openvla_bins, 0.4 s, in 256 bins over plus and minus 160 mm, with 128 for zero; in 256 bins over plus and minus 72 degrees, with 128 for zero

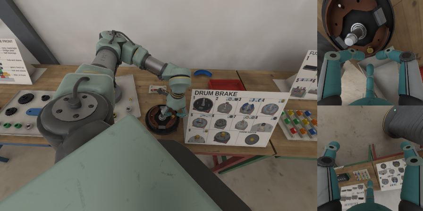R 523 245 87, 0 59 81, -67 -60 44, 142, tips 0 -82 147, 71 41 147, -71 41 147. L 79 40 660, 0 59 81, 7 -81 59, 28, tips 0 23 133, 19 -11 132, -19 -11 132. Base. Head 48 54. Camera 674, 0 -59 -81

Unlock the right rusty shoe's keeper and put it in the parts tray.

128 128 128 128 128 128 255 128 128 128 128 128 128 128 128 128 127 130 132 128 128 129 34 128 125 126 125 130 126 131 130 126 128 128 128 128 128
